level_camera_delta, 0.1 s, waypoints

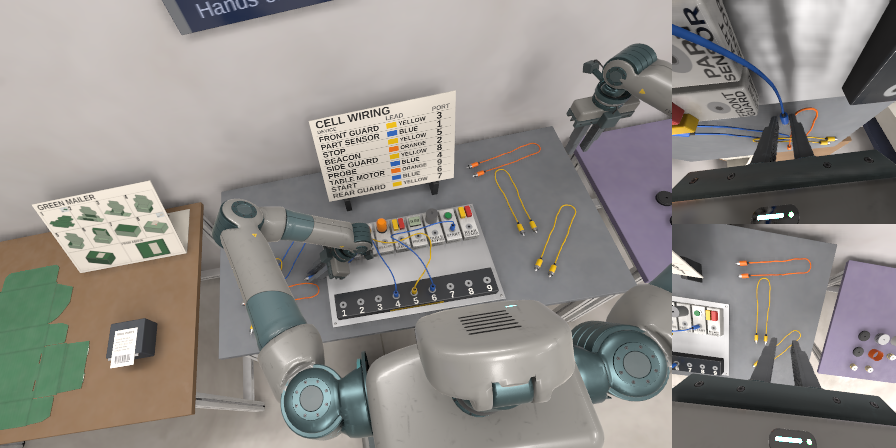R 511 885 644, 0 100 0, 99 0 13, 26. L -251 1143 419, -66 74 -13, 19 0 -98, 21. Base. Camera 1163, -13 88 46, 99 15 0

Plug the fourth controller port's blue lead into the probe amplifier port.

R500500500500499500500 L499501501500500500500 B500500500
